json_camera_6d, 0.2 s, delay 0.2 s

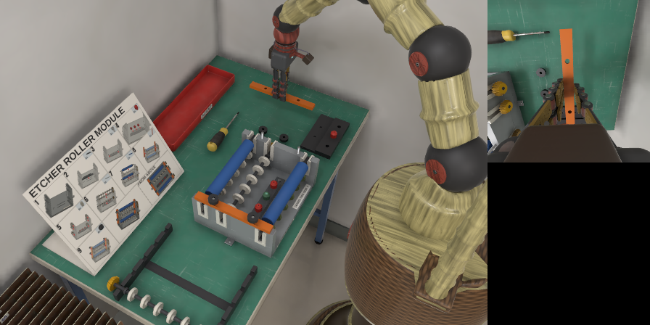R 124 -231 1679, 0 66 75, 49 -66 57, 21. Base. Camera 1232, 0 -65 -76
{"arm": {"position": [0.124, -0.231, 1.679], "rotation": [-0.873, -0.369, 0.318, 0.487, -0.658, 0.575], "gripper": 0.021}, "base": [0.000, 0.000, 0.000]}

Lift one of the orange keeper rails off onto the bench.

{"arm": {"position": [0.123, -0.226, 1.737], "rotation": [-0.873, -0.373, 0.313, 0.487, -0.662, 0.569], "gripper": 0.011}, "base": [0.000, 0.000, 0.000]}
